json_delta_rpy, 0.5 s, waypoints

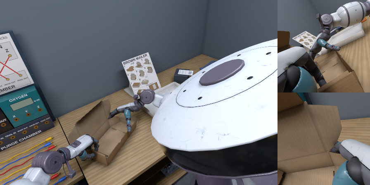R 730 -61 56, -32 70 -64, 94 29 -15, 119, tips 24 -34 140, 28 150 139, 6 149 142. L 637 122 78, 18 -34 -92, -42 82 -39, 3, tips 23 -39 150, 25 -70 150, 9 -54 86. Base. Camera 16 202 808, 70 -42 -57, -56 -82 -9

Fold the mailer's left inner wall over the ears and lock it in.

{"right": {"position": {"x": -0.8, "y": 1.4, "z": -1.7}, "rotation": {"roll": 0.0, "pitch": -0.1, "yaw": 0.2}, "thumb": {"thumb_x": -0.6, "thumb_y": 1.0, "thumb_z": 0.2}, "index": {"index_x": 0.9, "index_y": -3.0, "index_z": 2.0}, "middle": {"middle_x": -0.1, "middle_y": -1.6, "middle_z": 0.4}}, "left": {"position": {"x": 1.7, "y": -2.3, "z": -12.6}, "rotation": {"roll": 15.5, "pitch": 7.9, "yaw": 1.1}, "grip": 0.05, "thumb": {"thumb_x": 0.0, "thumb_y": 0.8, "thumb_z": 1.1}, "index": {"index_x": -1.4, "index_y": -3.5, "index_z": 3.7}, "middle": {"middle_x": 0.0, "middle_y": 0.0, "middle_z": -6.5}}}
